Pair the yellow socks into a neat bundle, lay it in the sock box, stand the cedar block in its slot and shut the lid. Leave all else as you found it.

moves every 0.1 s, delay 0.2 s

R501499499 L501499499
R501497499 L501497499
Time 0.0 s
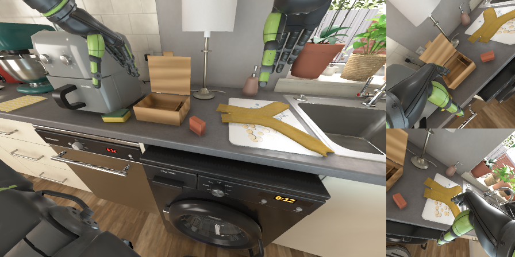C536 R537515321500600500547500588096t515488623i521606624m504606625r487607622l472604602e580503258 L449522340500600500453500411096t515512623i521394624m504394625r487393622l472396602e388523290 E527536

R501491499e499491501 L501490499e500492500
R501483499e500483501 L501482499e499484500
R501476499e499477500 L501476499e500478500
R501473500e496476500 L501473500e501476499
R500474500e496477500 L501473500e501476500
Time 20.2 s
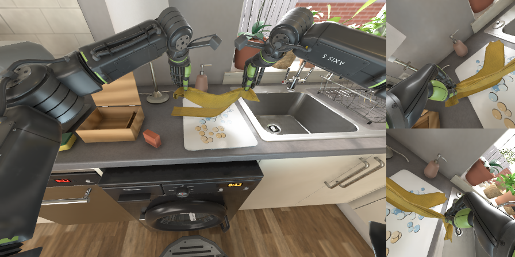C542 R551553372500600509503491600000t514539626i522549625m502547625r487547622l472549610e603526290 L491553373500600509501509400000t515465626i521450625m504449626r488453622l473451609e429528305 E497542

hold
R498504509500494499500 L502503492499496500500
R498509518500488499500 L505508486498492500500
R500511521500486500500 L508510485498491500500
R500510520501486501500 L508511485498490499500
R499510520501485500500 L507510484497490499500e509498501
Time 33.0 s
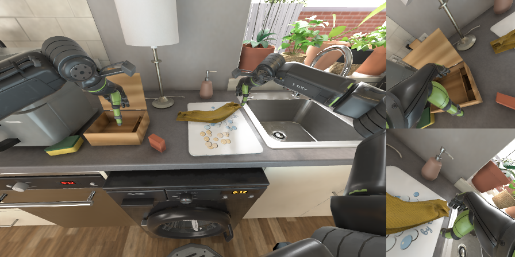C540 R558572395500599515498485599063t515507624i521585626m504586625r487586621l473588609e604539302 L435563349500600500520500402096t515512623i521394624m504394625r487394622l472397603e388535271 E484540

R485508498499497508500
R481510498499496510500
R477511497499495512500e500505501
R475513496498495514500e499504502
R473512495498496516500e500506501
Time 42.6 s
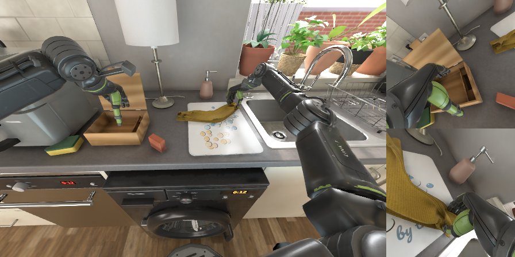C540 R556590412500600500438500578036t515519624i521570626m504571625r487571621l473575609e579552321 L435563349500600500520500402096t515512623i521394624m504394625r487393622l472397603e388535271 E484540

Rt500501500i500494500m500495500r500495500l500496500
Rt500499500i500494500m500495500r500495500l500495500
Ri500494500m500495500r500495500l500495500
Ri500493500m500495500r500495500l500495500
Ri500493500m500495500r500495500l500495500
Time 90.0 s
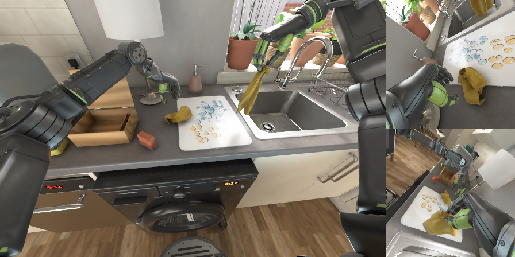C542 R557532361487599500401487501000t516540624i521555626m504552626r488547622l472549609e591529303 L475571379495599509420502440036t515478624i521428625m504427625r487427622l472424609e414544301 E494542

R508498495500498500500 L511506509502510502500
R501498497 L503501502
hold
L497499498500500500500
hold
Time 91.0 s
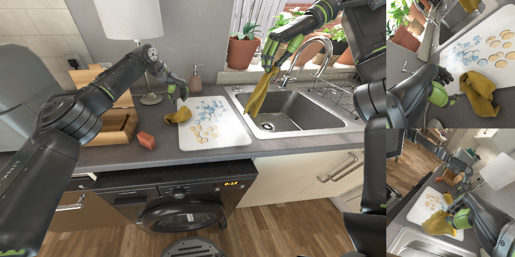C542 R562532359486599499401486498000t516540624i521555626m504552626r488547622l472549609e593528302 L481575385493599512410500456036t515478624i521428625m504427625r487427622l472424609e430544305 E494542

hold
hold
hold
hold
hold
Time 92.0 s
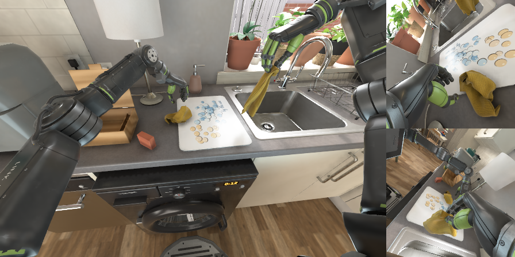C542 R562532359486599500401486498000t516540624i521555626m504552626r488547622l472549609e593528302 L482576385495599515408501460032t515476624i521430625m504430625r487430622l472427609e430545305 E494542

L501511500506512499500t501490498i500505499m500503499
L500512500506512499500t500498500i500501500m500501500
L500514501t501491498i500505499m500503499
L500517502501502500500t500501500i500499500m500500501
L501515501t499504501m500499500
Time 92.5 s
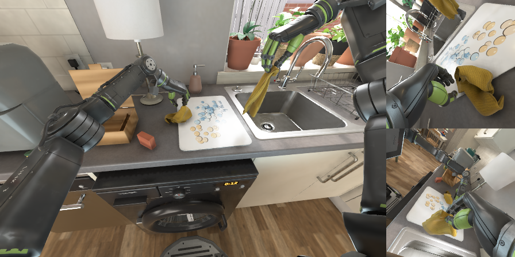C542 R562532359486599500401486498000t516540624i521555626m504552626r488547622l472549609e593528302 L483582386501597526402506482021t516470623i521434625m504434625r487432622l472430609e428551305 E494542

L500511500i500497501
L499505499m500499500
hold
hold
hold
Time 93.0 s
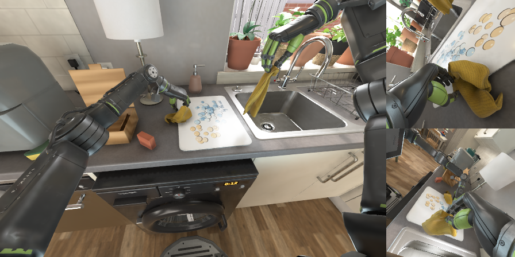C542 R562532359486599500401486498000t516540624i521555626m504552626r488547622l472549609e593528302 L483589388501596526402506482025t515473624i521433625m504433625r487432622l472430609e429555306 E494542

L500499496
L500499494e495499499
L500500495e497498500
L499500498
hold
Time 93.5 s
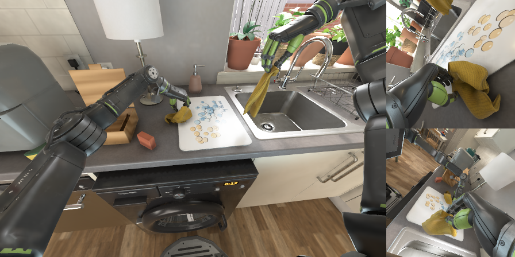C542 R562532359486599500401486498000t516540624i521555626m504552626r488547622l472549609e593528302 L483589386501596526402506482025t515473624i521433625m504433625r487432622l472430609e428555305 E494542

hold
Lt500496500i500505500m500505500r500506500l500505500
L499499498
Lt500496500i500505500m500505500r500506500l500506500
Lt500497500i500505500m500505500r500506500l500506500
Lt500497500i500505500m500505500r500506500l500506500
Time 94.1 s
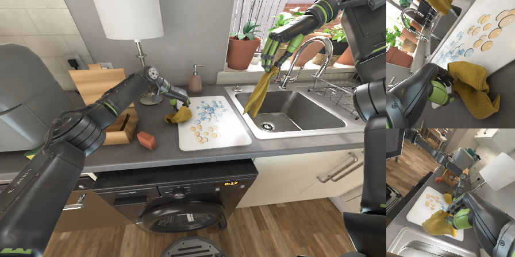C542 R562532359486599500401486498000t516540624i521555626m504552626r488547622l472549609e593528302 L483589386501596526402506482018t515470624i521436625m504437625r487437622l472434609e428555305 E494542

Lt500497500i500506500m500505500r500506500l501506500
Lt500496500i500506500m500505500r500506500l501506500
Lt500496500i500506500m500505500r500506500l500506500
Lt500496500i500507499m500505500r500506499l500506500
Lt500496500i500507499m500505500r500505499l500506500
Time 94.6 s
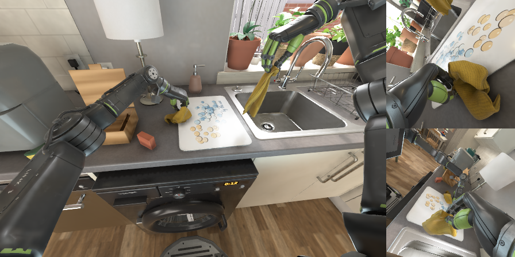C542 R562532359486599500401486498000t516540624i521555626m504552626r488547622l472549609e593528302 L483589386501596526402506482006t515465624i521444626m504445625r487446622l473443610e427555305 E494542

Lt500495500i500506499m500505500
Lt500494500m500504500
Lt500492500
Lt501487496i499508497m500503498
Lt503475490i498514494m501506497
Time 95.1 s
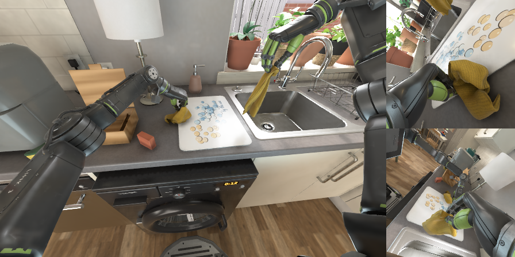C542 R562532359486599500401486498000t516540624i521555626m504552626r488547622l472549609e593528302 L483589386501596526402506482000t514463626i522449626m504452626r487453621l472451610e427555305 E494542

Lt505465483i497520491m501509495
Lt505465483
hold
hold
hold
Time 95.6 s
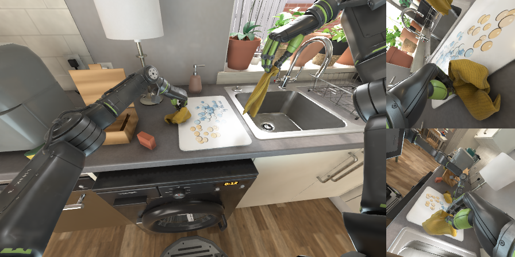C542 R562532359486599500401486498000t516540624i521555626m504552626r488547622l472549609e593528302 L483589386501597526402506482000t513459625i522451625m505454625r487453621l472451610e427555305 E494542

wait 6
L499493498
L500487497
L500484497500500501500
L499484497
L500480496500500499500
L501476494499499496500
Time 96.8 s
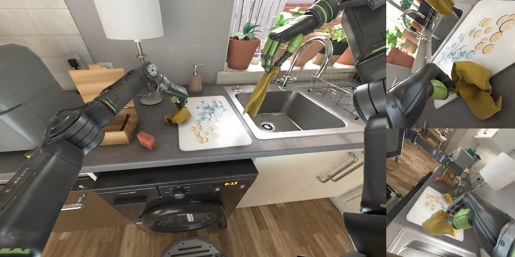C542 R562532359486599500401486498000t516540624i521555626m504552626r488547622l472549609e593528302 L483585386500597526402505482000t513458624i522451625m504454625r487453621l472451610e428553305 E494542

L502474493499498495500
L502474492499498496500
L502474492498498496500
L504474493498498495500
L505474492499498495500
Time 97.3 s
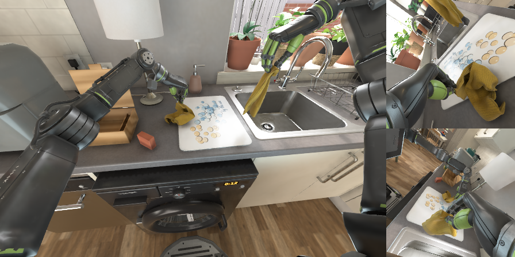C542 R562532359486599500401486498000t516540624i521555626m504552626r488547622l472549609e593528302 L485574384505597525403510480000t513458624i522451625m504453625r487453621l472451610e426548305 E494542

L506473490499498494500e496490498
L506472489498498494500e496489497
L506472488498498494500e497489498
L507471488499498494500e498492498
L505474490499498494500e499493499
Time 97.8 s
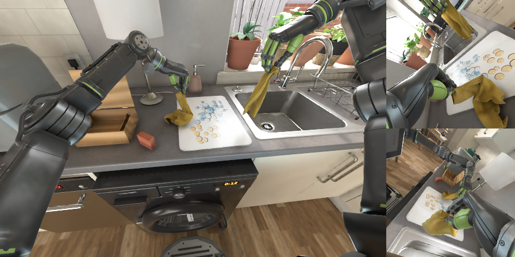C542 R562532359486599499401486498000t516540624i521555626m504552626r488547622l472549609e593528302 L488560379513597522405519476000t513457624i522451625m504453626r487453621l472451610e424543304 E494542

L503483493
hold
hold
L499499499
hold
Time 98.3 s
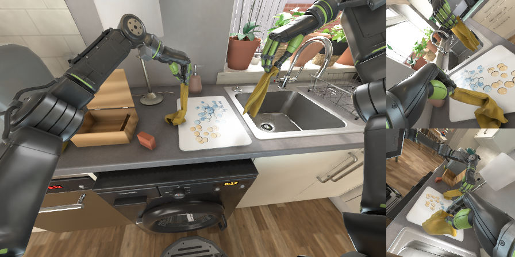C542 R562532359486599500401486498000t516540624i521555626m504552626r488547622l472549609e593528302 L491550376520596521407525473000t512457624i522451625m504453626r487453621l472451610e423540303 E494542

hold
hold
hold
hold
hold
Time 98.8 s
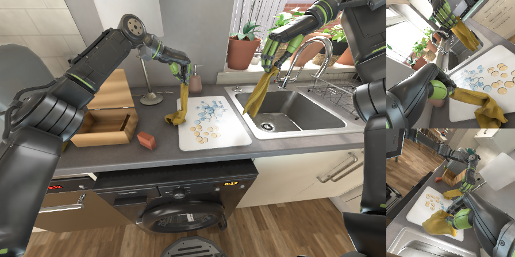C542 R562532359486599500401486498000t516540624i521555626m504552626r488547622l472549609e593528302 L491550376520596521407525473000t513457624i522451625m504453626r487453621l472451610e423540303 E494542

hold
hold
hold
hold
hold
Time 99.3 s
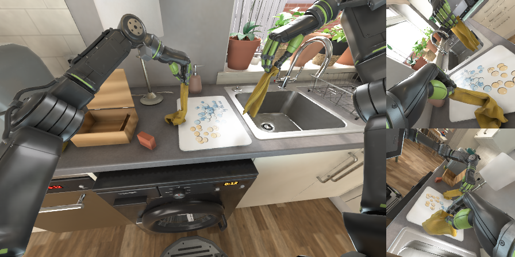C542 R562532359486599500401486498000t516540624i521555626m504552626r488547622l472549609e593528302 L491550376520596521407525473000t513456624i522451625m504452626r487453621l472451610e423540303 E494542

hold
Lt506471485
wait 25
L500485495500500496500
L502472492501501492500
L503466490501501491500
L504466489501501491500
L504466489501500490500
L503467489500500490500
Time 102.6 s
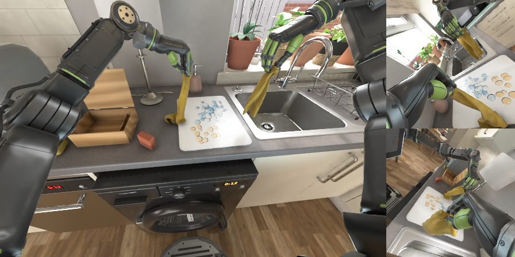C542 R562532359486599500401486498000t516540624i521555626m504552626r488547622l472549609e593528302 L493539373530593521410535474000t513456624i522451625m504452626r487453621l472451610e422538303 E494542

L502468489500501491500
L503468489501501491500e499491498
L507468490501501491500
L510468491501501491500
L512468491501501491500
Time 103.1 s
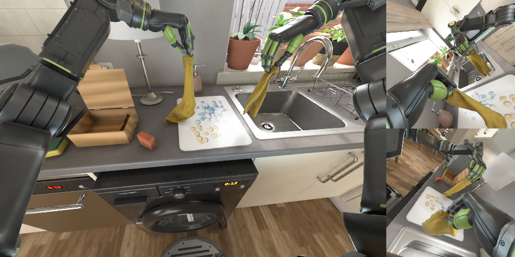C542 R562532359486599499401486498000t516540624i521555626m504552626r488547622l472549609e593528302 L496521368546586522417550476000t513456624i522451625m504452626r487453621l472451610e421535302 E494542

L512468492502501491500
L512469492502501491500
L512469490501501491500
L511468489501501491500
L511470490501501491500
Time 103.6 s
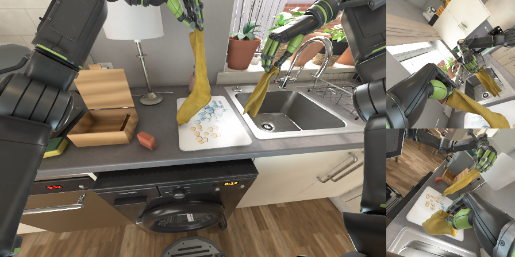C542 R562532359486599500401486498000t516540624i521555626m504552626r488547622l472549609e593528302 L503504364560577523426564479000t512456624i522451625m504452626r487453621l472451610e425530301 E494542

L517476490501501493500
L522483491501501495500e512492499
L524485492500501495500
L522486493500501495500
L521486492501501496500
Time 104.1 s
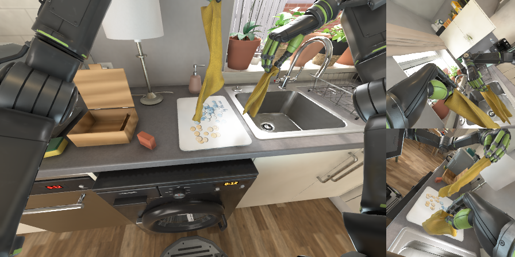C542 R562532359486599500401486498000t516540624i521555626m504552626r488547622l472549609e593528302 L513491359569569522434573481000t512456624i522451625m504452626r487453621l472451610e430526301 E494542

L519488492500501496500
L512492494
hold
hold
hold
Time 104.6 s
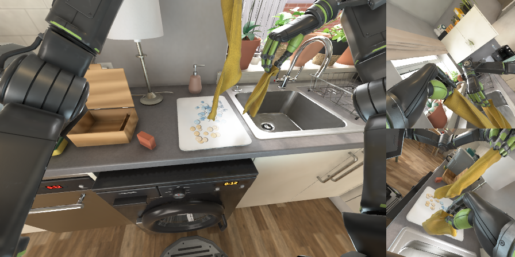C542 R561532359486599500401486498000t516540624i521555626m504552626r488547622l472549609e592528302 L523485357574564521438576482000t512456624i522451625m504452626r487453621l472451610e437523301 E494542

hold
hold
hold
hold
hold
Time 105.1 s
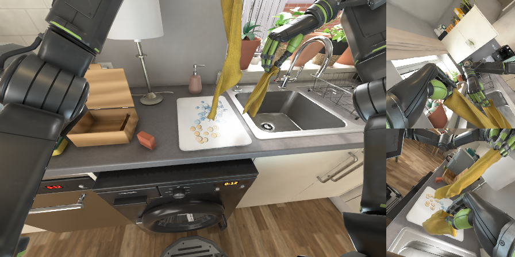C542 R561532359486599500401486498000t516540624i521555626m504552626r488547622l472549609e593528302 L523486357574564521438577482000t512456624i522451625m504452626r487453621l472451610e437523301 E494542

hold
hold
hold
hold
hold
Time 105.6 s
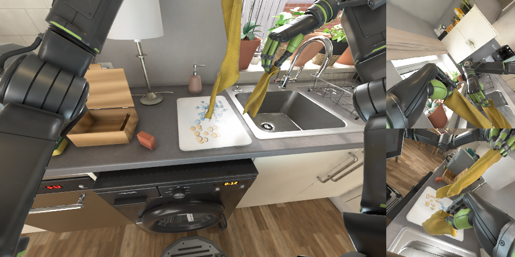C542 R561532359486599500401486498000t516540624i521555626m504552626r488547622l472549609e593528302 L523486357574564521438577482000t512456624i522451625m504452626r487453621l472451610e437523301 E494542

hold
hold
hold
hold
hold
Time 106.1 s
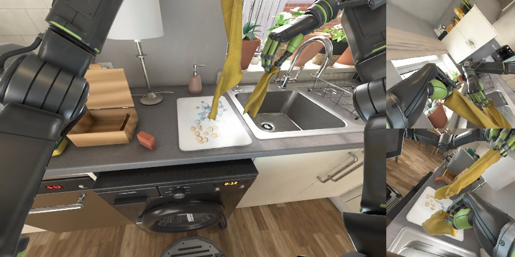C542 R561532359486599500401486498000t516540624i521555626m504552626r488547622l472549609e593528302 L523486357574564521438577482000t512456624i522451625m504452626r487453621l472451610e437523301 E494542

hold
hold
hold
hold
hold
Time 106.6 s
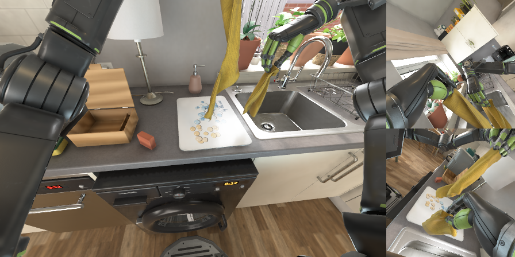C542 R561532359486599500401486498000t516540624i521555626m504552626r488547622l472549609e593528302 L523486357574564521438577482000t512456624i522451625m504452626r487453621l472451610e437523301 E494542

hold
hold
hold
hold
hold
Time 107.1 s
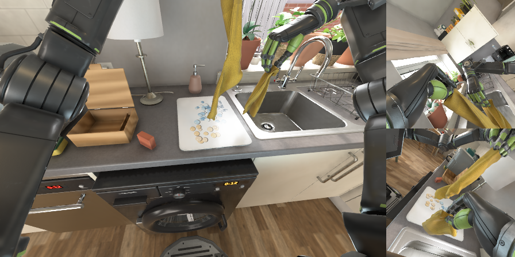C542 R561532359486599500401486498000t516540624i521555626m504552626r488547622l472549609e593528302 L523486357574564521438577482000t512456624i522451625m504452626r487453621l472451610e437523301 E494542

hold
hold
hold
hold
hold
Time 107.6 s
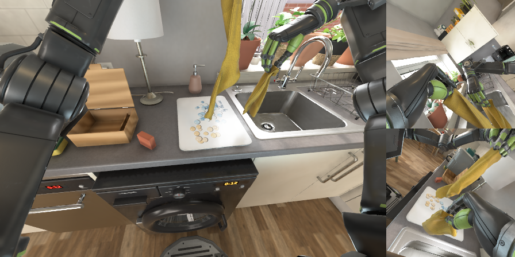C542 R561532359486599500401486498000t516540624i521555626m504552626r488547622l472549609e593528302 L523486357574564521438577482000t512456624i522451625m504452626r487453621l472451610e437523301 E494542

hold
hold
hold
hold
hold
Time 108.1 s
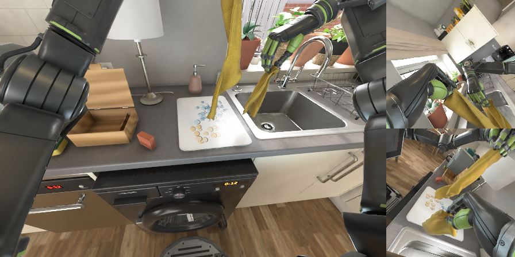C542 R561532359486599500401486498000t516540624i521555626m504552626r488547622l472549609e593528302 L523486357574564521438577482000t512456624i522451625m504452626r487453621l472451610e437523301 E494542

hold
hold
hold
hold
hold
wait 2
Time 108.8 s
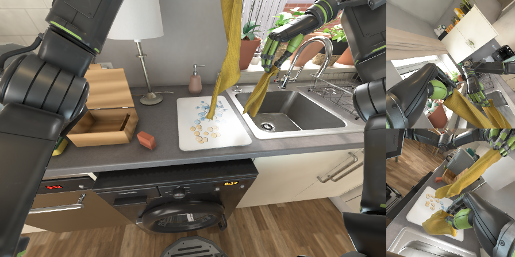C542 R561532359486599500401486498000t516540624i521555626m504552626r488547622l472549609e593528302 L523486357574564521438577482000t512456624i522451625m504452626r487453621l472451610e437523301 E494542

hold
hold
hold
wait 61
L500500498496495496500
L501502498492491492500
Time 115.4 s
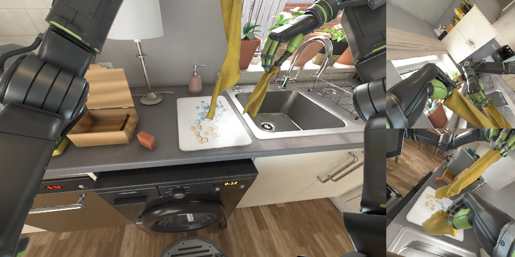C542 R561532359486599500401486498000t516540624i521555626m504552626r488547622l472549609e593528302 L523486357574564521438577482000t512456624i522451625m504452626r487453621l472451610e437523301 E494542

L501503498489489491500
L501502498489489491500
L501501497489490490500
L501501497488491490500
L502501498488491490500e485489492
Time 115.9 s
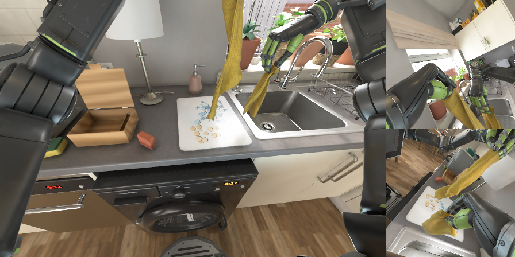C542 R561532359486599500401486498000t516540624i521555626m504552626r488547622l472549609e593528302 L524487357578558524454579460000t512455623i522451625m504452626r487453621l472451610e429526301 E494542

L502502498488491490500
L501502498488492490500
L501502498487492490500
L501502498486492490500
L501501498487492489500
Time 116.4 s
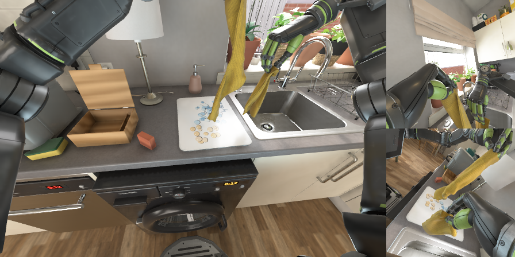C542 R561532359486599500401486498000t516540624i521555626m504552626r488547622l472549609e593528302 L526488356584548525476574437000t512455623i522451625m504451627r487453621l472451610e421521297 E494542

L501501498487493489500
L501502498486493490500e504503502
L502502498486493490500
L502501498487494490500
L501501497487494489500
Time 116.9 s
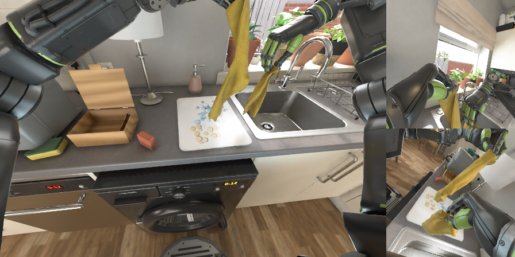C542 R562532359486599499401486498000t516540624i521555626m504552626r488547622l472549609e593528302 L527489356589538526499558418000t512454623i522451625m504451627r487453621l472451610e421519296 E494542

L500502498486494489500
L501502498486495490500
L502502498486495490500e507500502
L502501497486496491500
L501501497486496492500
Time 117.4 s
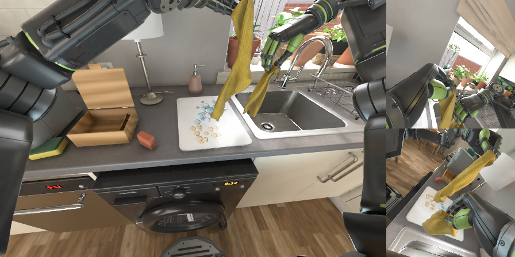C542 R561532359486599500401486498000t516540624i521555626m504552626r488547622l472549609e592528302 L529490356592528527517534407000t512454623i522451625m504451627r487453621l472451610e424522298 E494542

L501502498485496492500
L501502499485496493500
L502501499485496494500
L502501498484496495500
L502501498484497495500
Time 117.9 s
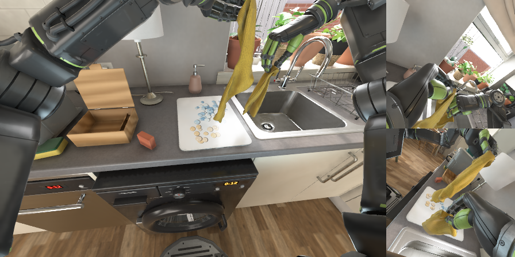C542 R561532359486599500401486498000t516540624i521555626m504552626r488547622l472549609e593528302 L530491356594522528527504404000t512453623i522451625m504450627r487453621l472451610e428521299 E494542

L502500498485497495500e510492498
L501501498485496495500
L501501497484496496500
L501501498484497496500
L502501498484497495500
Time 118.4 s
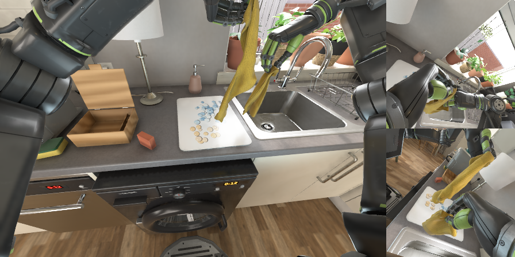C542 R561532359486599500401486498000t516540624i521555626m504552626r488547622l472549609e593528302 L532493355594521528533473409000t512453623i522452625m504450627r487453621l472451610e433518298 E494542

L502502498484496495500
L501501498484496495500
L501501498485497495500
L501501498485497495500e511491496
L501501498484496496500e510487492
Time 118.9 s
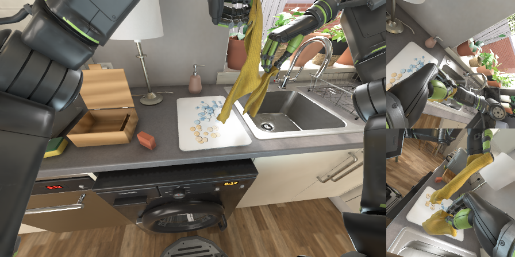C542 R561532359486599500401486498000t516540624i521555626m504552626r488547622l472549609e592528302 L533494355594521527534445424000t512453623i522452625m504450627r487453621l472451610e440516298 E494542

L501500498484496496500e511487492
L502501498484497495500e512489493
L502501499485497495500e512490493
L501501498485496496500
L501501498484496496500e515492492
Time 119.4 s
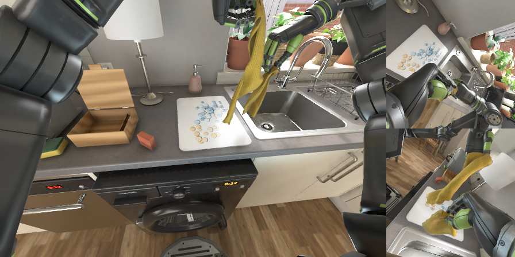C542 R561532359486599500401486498000t516540624i521555626m504552626r488547622l472549609e592528302 L534495355594521527533422446000t512453623i522452625m504450627r487453621l472451610e445510295 E494542

L501501498484497495500
L500500498486497495500e515494494
L500501498491498497500
hold
hold
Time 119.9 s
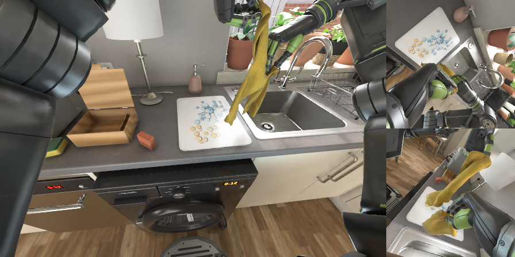C542 R561532359486599500401486498000t516540624i521555626m504552626r488547622l472549609e592528302 L535496355594521527529409471000t512453622i522452625m504450627r487453621l472451610e452506291 E494542

hold
hold
hold
hold
hold
